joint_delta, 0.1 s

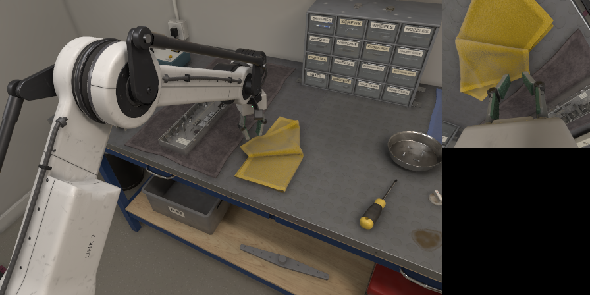R joints -4 51 123 0 90 -46, 821 52 970, 0 0 -100, -76 65 0, 29. Torso joints 385. Camera 136 -323 1671, 58 43 -69, 50 -86 -11

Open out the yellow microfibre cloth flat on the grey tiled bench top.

R497501512500500493500
